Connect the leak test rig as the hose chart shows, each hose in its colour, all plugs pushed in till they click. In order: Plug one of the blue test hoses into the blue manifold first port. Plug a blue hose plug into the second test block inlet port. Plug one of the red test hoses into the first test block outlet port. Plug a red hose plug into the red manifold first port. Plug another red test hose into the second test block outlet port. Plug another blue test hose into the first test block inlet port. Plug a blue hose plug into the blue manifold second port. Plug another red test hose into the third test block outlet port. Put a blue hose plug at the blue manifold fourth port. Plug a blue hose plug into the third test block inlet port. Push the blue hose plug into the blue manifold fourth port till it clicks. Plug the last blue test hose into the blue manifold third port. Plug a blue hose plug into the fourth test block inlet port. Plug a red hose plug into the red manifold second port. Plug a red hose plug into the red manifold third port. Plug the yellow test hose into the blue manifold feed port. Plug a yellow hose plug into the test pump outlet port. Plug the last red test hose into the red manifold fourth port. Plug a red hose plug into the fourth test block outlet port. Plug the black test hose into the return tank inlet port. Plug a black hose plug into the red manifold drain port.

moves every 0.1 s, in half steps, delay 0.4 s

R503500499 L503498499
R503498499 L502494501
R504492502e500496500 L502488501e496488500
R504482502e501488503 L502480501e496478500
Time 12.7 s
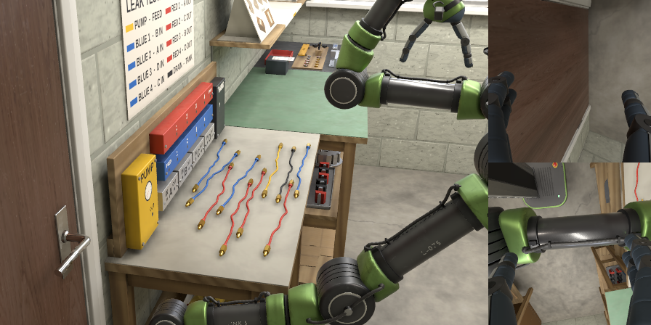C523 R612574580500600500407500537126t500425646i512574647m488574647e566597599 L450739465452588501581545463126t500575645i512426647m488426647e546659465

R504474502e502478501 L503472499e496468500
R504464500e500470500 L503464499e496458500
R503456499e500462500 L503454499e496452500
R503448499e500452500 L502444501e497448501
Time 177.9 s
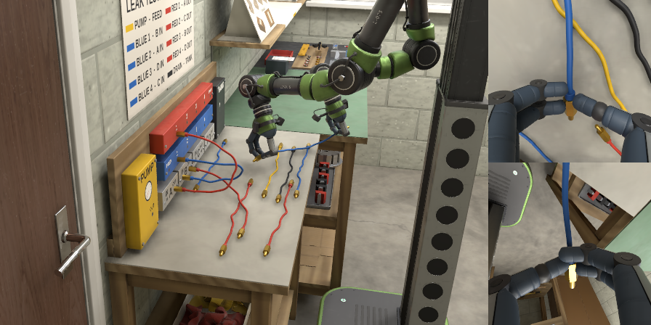C523 R585672717523588541458471586000t500491627i512498627m488513632e649600717 L515677669493599508560511421005t500512626i512490631m488489630e573597628

R453470528497438516500 L550446465517494516500t500490495i500511493m500510494
R451472527500440515500 L546448465516494513500t500490494i500512493
R451474527496434514500 L542450468515494511500
R451474527486422511500 L539452471511494509500
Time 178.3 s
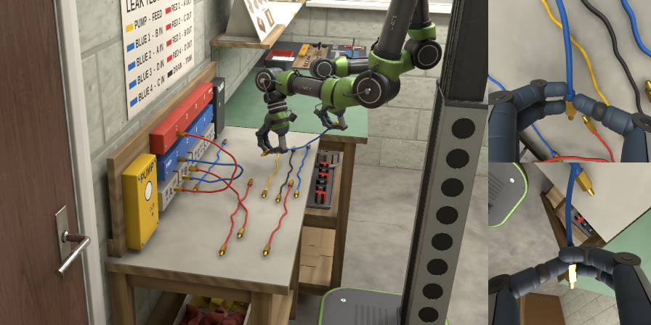C523 R578669720502591541433470568000t500491627i512498627m488513632e650599717 L522669664481596520560527425005t500512626i512490631m488489631e588602616

R450474529482414507500 L532460477508496508500t500493497i500509495m500508496
R450474530482416505500 L524470484507496505500i500508495
R448474530486420503500 L515482491
R446474529489424500500
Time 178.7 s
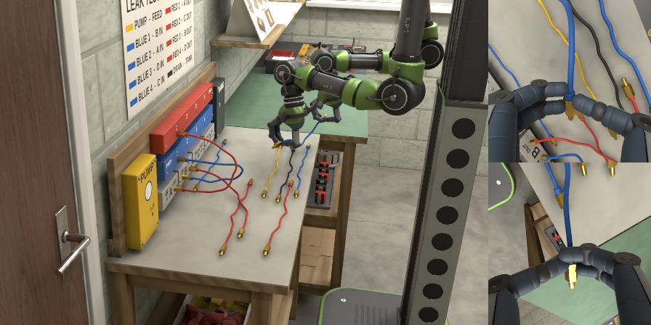C523 R569664725479591535415465539000t500491627i512498627m488513632e651599716 L530660658473592528560539430004t500511626i512491631m488489631e602603605

R449474528490428498500
R454478526493436497500 L500498500
R464482522495448496500
R477486514497462497500
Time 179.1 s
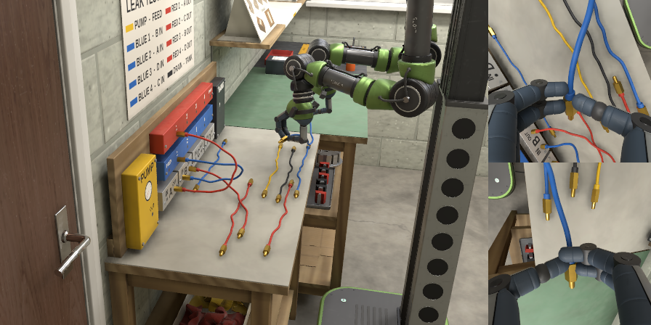C523 R559660730465593511406465498000t500491627i512498627m488513632e649600711 L533655656469590530560543433004t500511627i512490631m488489631e609602600

R490490509499476497500
R497494503
R500498500500496500500
hold
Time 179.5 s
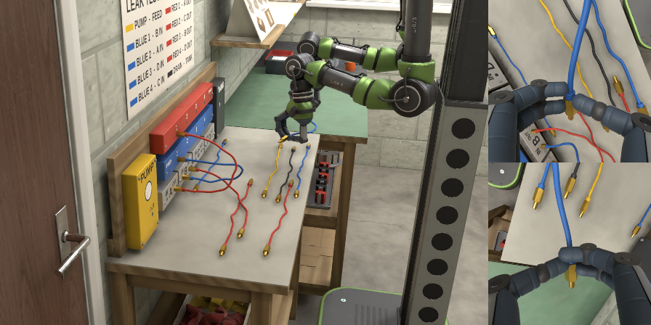C523 R551656734466594493412466466000t500491627i512498627m488513632e640602711 L533655656469590530560543433004t500511627i512490631m488489631e609602600

hold
R503498499
B500501500
B500509500
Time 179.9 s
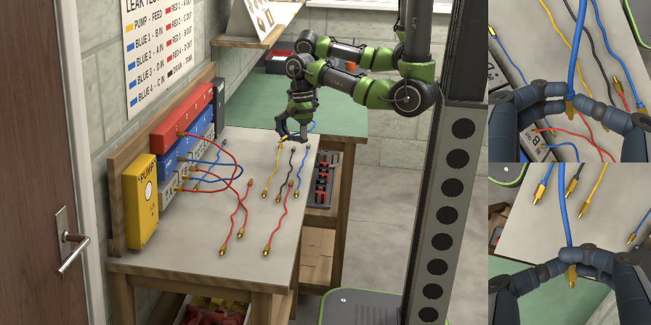C523 R550656734467594490415466460000t500491627i512498627m488513632e637602711 L533655656469590530560543433004t500511627i512490631m488489631e609602600

B500524500
B500537500
B500542500
B500538501
B500525501
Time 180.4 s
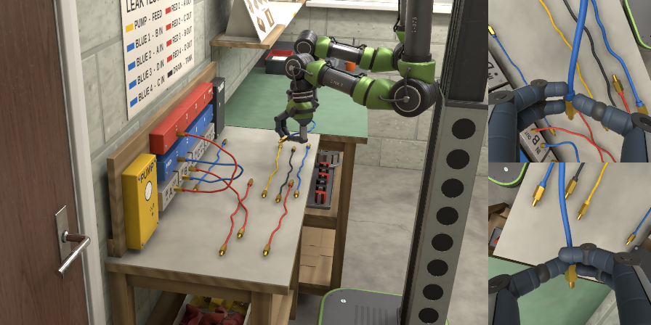C523 R550656733467594490415466460000t500491627i512498627m488513632e637602710 L533655654469590530560543432004t500511627i512490631m488489631e609602599

hold
hold
hold
hold
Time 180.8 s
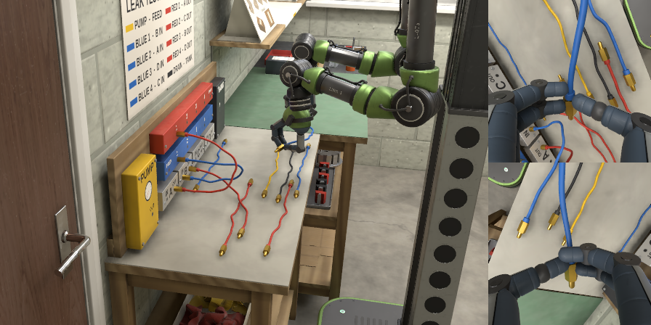C523 R546655714468594491415467459000t500491627i512498627m488513632e633602694 L529655635469590531560543433004t500511627i512490631m488489631e606602583

hold
hold
hold
hold
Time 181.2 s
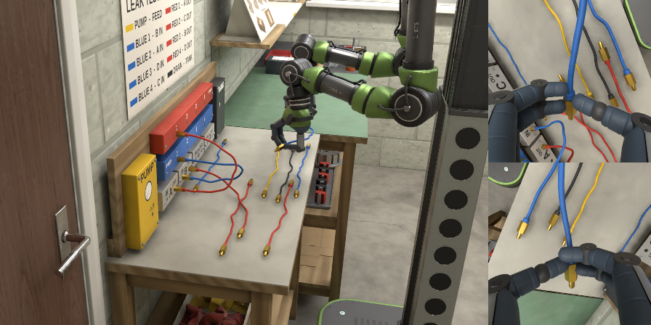C523 R546656717467594490415466460000t500491627i512498627m488513632e632602692 L529655638469590530560543432004t500511627i512490631m488489631e604602581

hold
hold
hold
hold
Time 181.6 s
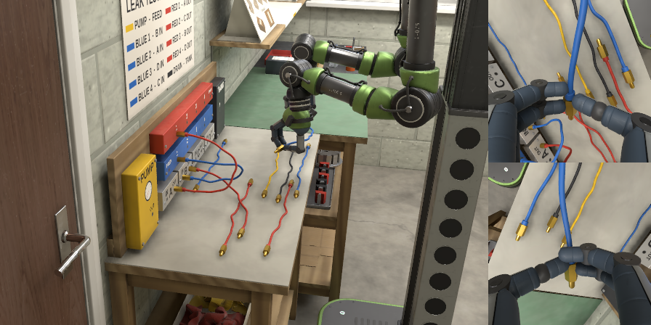C523 R546655714467594491415467459000t500491627i512498627m488513632e633602692 L529655635469590530560543433004t500511627i512490631m488489631e605602581

hold
R493496486500498500500 L496498489500502500500
R482496477499494502500 L488498482500506500500
R462498457497486503500 L474494469497512501500
